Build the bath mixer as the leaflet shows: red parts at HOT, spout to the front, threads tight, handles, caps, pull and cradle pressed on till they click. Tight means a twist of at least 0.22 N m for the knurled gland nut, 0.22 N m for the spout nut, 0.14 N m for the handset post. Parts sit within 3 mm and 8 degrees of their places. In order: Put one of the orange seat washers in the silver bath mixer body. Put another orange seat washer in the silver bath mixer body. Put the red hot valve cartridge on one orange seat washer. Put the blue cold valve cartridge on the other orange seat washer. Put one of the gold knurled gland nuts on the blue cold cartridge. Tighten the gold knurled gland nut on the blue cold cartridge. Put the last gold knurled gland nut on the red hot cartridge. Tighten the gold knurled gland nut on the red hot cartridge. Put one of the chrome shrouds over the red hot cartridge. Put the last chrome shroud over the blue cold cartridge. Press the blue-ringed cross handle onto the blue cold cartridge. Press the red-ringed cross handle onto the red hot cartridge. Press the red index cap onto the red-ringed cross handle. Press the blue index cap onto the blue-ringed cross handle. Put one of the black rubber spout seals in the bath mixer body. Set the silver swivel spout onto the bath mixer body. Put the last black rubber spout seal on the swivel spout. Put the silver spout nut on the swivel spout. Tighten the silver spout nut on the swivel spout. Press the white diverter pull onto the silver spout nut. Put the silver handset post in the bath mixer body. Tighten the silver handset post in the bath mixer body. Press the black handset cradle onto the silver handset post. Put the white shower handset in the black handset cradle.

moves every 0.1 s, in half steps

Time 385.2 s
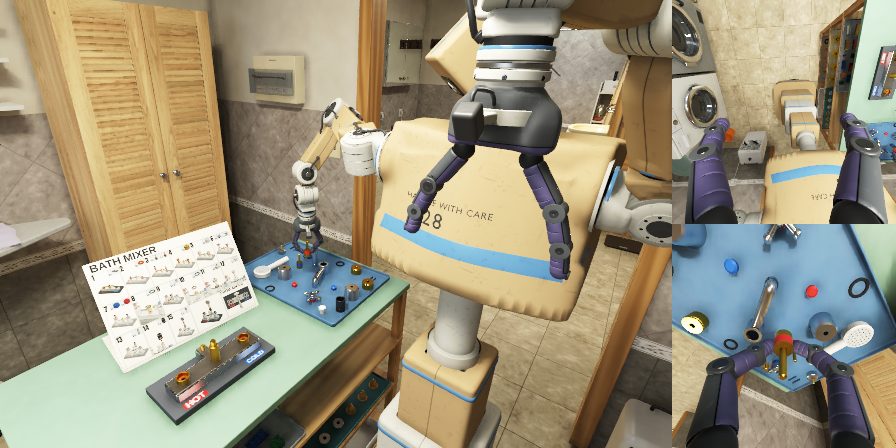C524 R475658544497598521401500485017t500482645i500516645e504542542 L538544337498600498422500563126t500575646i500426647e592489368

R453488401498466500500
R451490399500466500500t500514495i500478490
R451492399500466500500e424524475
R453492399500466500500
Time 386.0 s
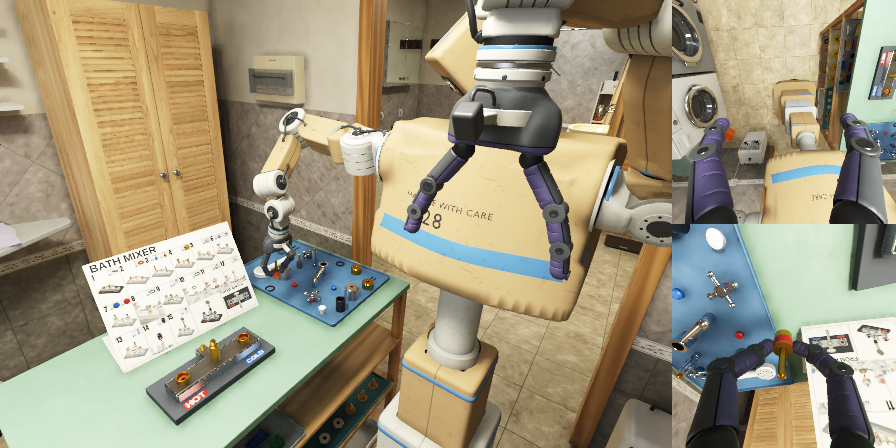C524 R453655501488598516421501439017t500482645i500515645e473549528 L538544337498600498422500563126t500575646i500426647e592489368

R453490401500464500500
R453490403500466500500
R453492401500468500500
R454492405500468502500
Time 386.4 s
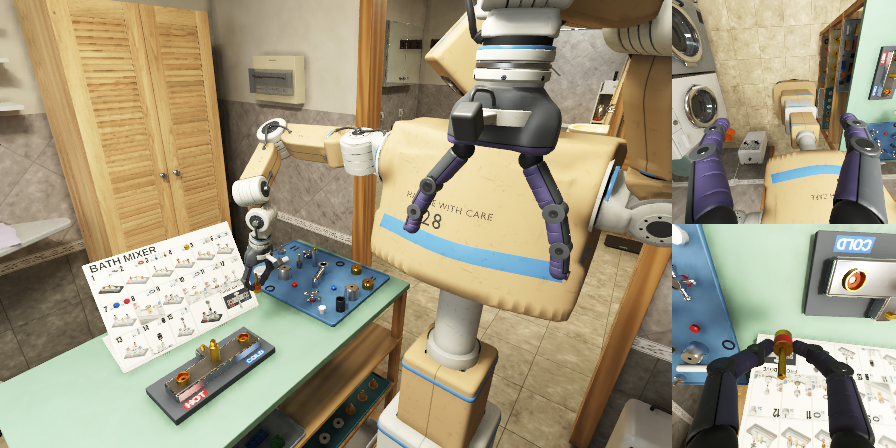C524 R442654480485598513439501420017t500482645i500515645e459555514 L538544337498600498422500563126t500575646i500426647e592489368

R454492405500466502500
R453494403500464500500
R455496403500464500500e462508422
R459498402498466502500
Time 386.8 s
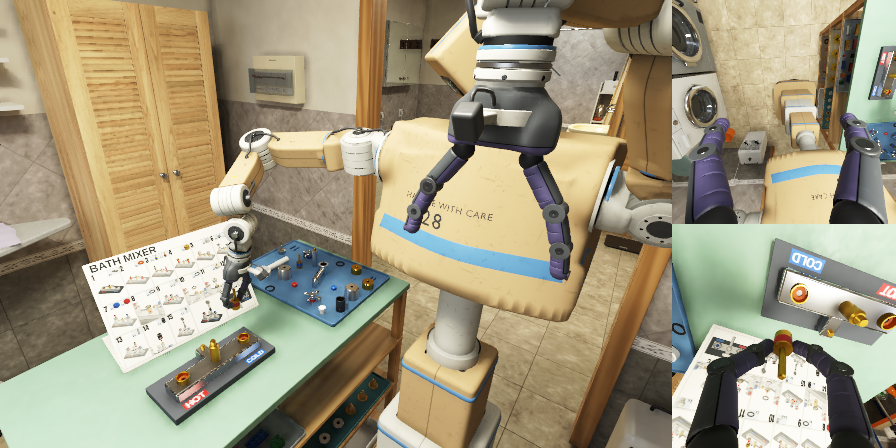C524 R432654459483598509462501408017t500481645i500515645e450558499 L538544337498600498422500563126t500575646i500426647e592489368

R457498399498466502500
R455502399500466500500
R453506401500466502500
R452514405498466502500
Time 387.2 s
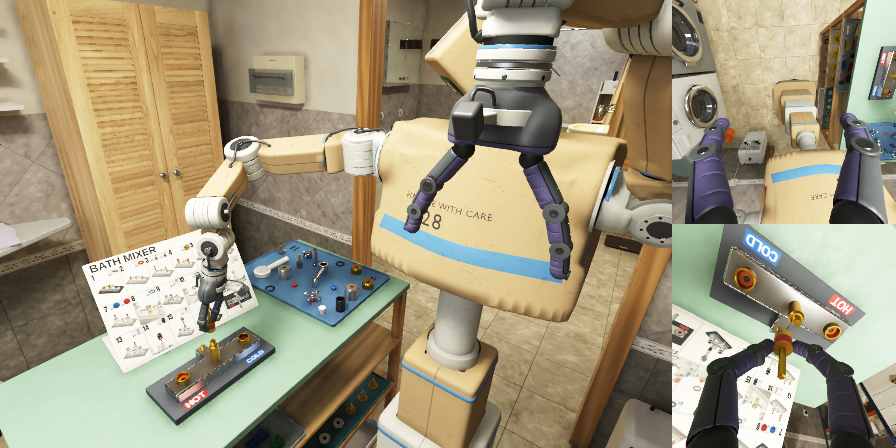C524 R422655437481598504486501401017t500482645i500515645e446560480 L538544336498600498422500563126t500575646i500426647e592489368

R454524409498466502500
R459532415498468502500
R467538430498474502500
R481538460500486502500
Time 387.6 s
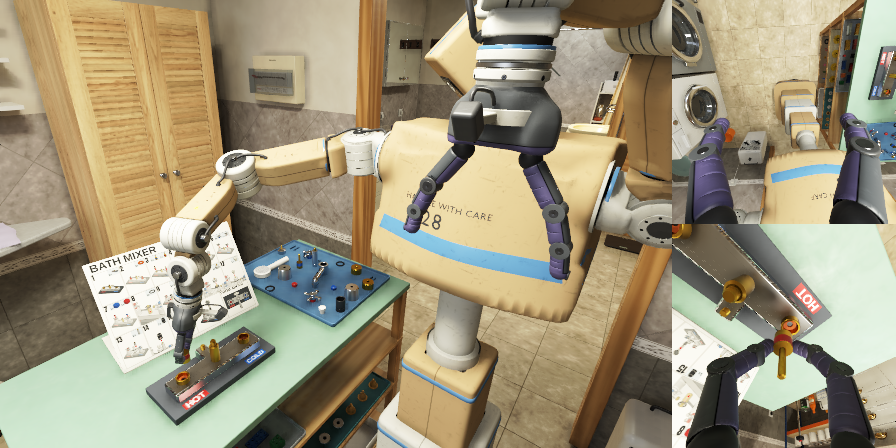C524 R412662418481598499509500400017t500482645i500515645e446565463 L538544336498600498422500563126t500575646i500426647e593489368

R494532485500494502500
R500520498
R502512504
hold
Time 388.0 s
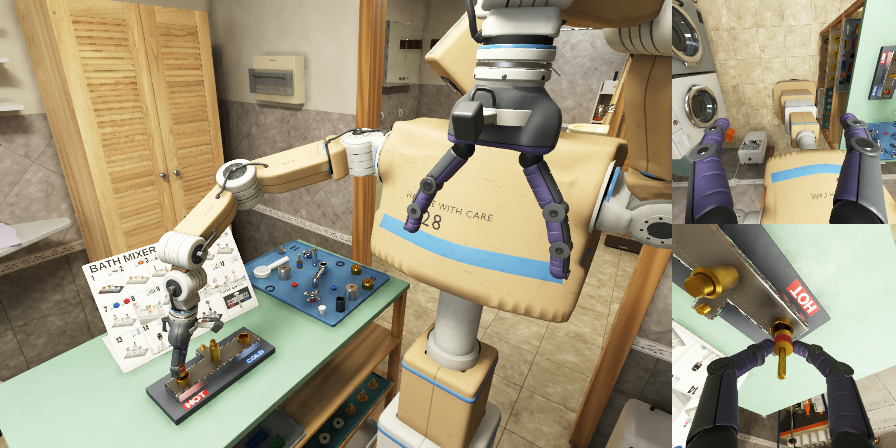C524 R411668416480598498511501401017t500482645i500515645e448569458 L538544337498600498422500563126t500575646i500426647e593489368

hold
hold
hold
hold
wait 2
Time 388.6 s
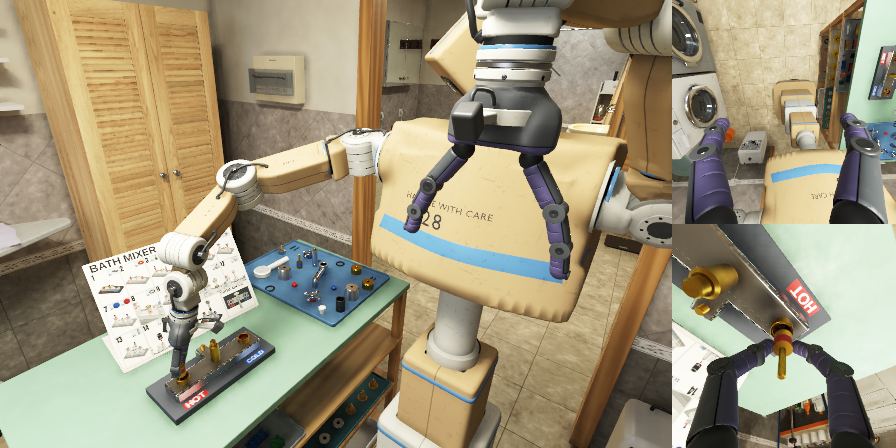C524 R411668416480598498511501401017t500482645i500515645e448569458 L538544337498600498422500563126t500575646i500426647e593489368

R504496501
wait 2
R506496503e499494494
R511496505
R511498505
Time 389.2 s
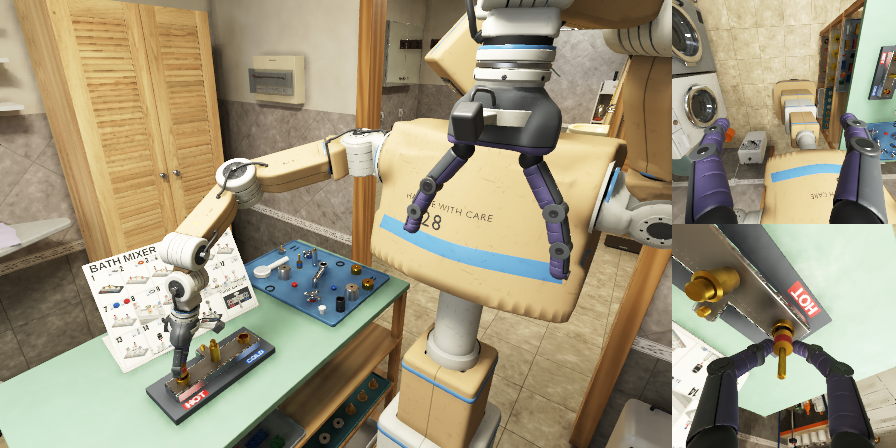C524 R412668417480598498511501401017t500482645i500515645e447568459 L538544337498600498422500563126t500575646i500426647e592489368

R506502503
R504506501
R502506500
R502506500
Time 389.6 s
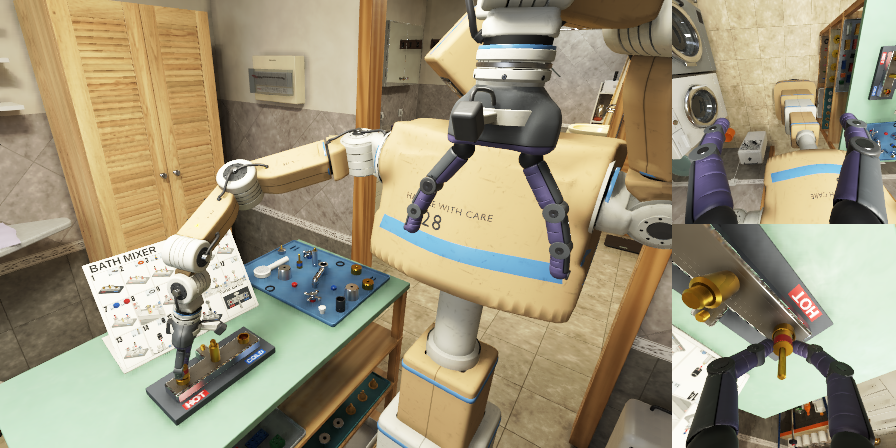C524 R412670417480598498511501401017t500482645i500515645e448569458 L538544337498600498422500563126t500575646i500426647e592489368

R504506501
R504496501
hold
hold
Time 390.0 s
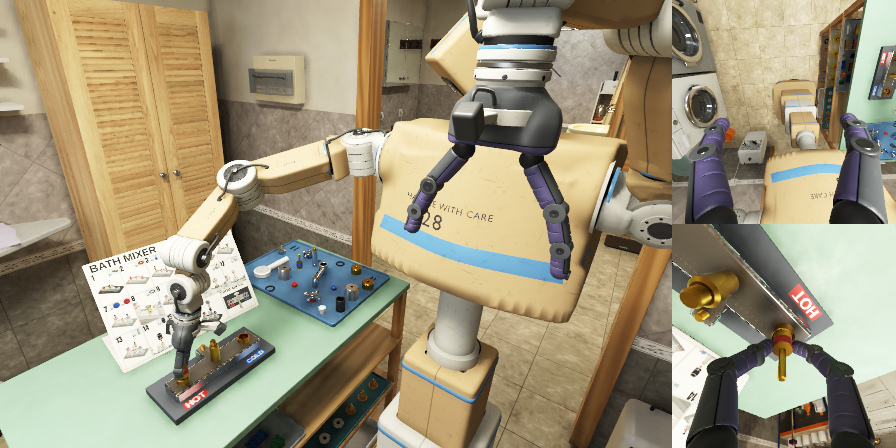C524 R412670417480598498511501401017t500481645i500515645e448570458 L538544337498600498422500563126t500575646i500426647e592489369

hold
hold
hold
R504486501
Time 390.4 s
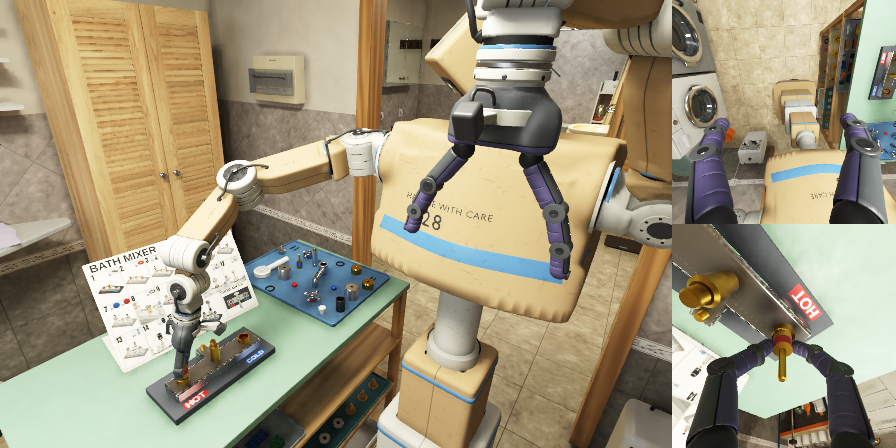C524 R412670417480598498511501401017t500481645i500515645e448569458 L538544337498600498422500563126t500575646i500426647e592489368

R504478501
R504476501
R504478501
hold
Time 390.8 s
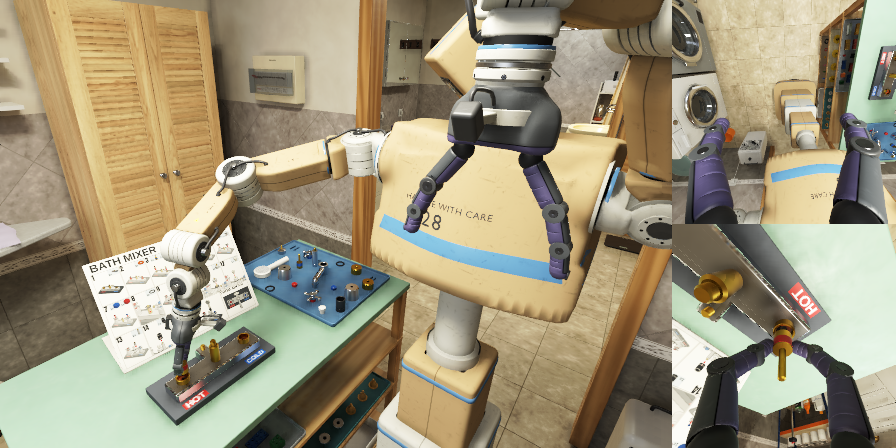C524 R412666417480598498511501401017t500481645i500515645e447567460 L538544337498600498422500563126t500575646i500426647e592489368

hold
hold
hold
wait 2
R502498498
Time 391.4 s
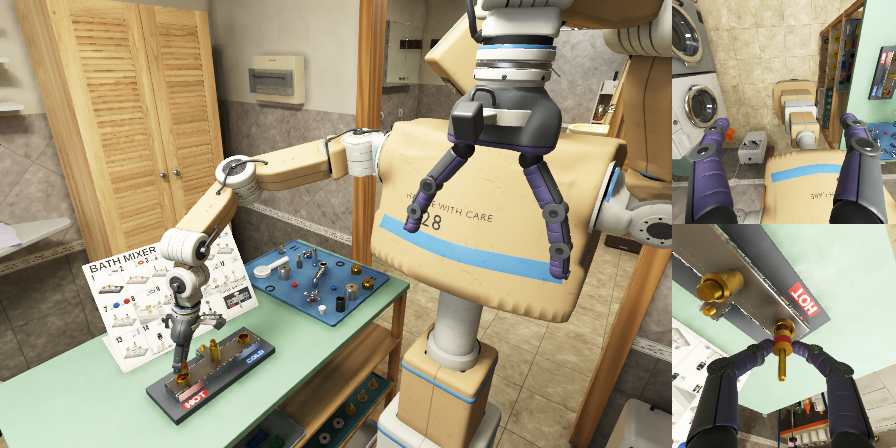C524 R412666417480598498511501401017t500481645i500515645e447567460 L538544337498600498422500563126t500575646i500426647e592489368

R500500498
R502504498
R502506500
R504508501
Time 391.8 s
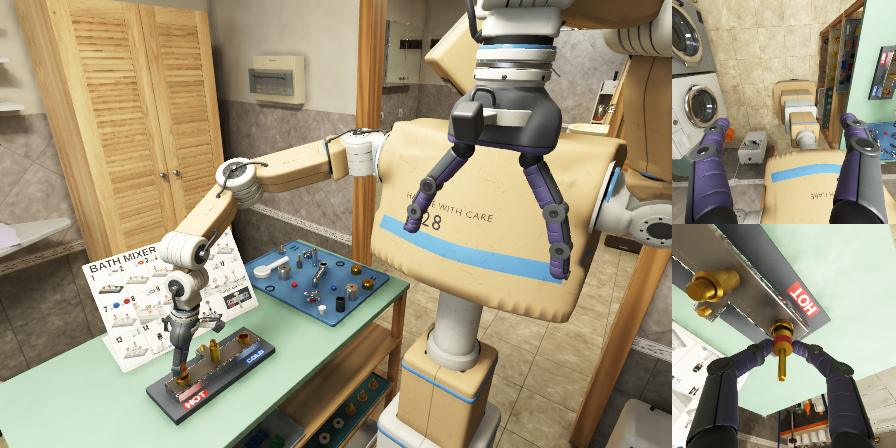C524 R411668417480598498511501401017t500481645i500515645e447568459 L538544336498600498422500563126t500575646i500426647e592489368

R504508501t500515494i500480491
R502508500
R502506500
R504506501
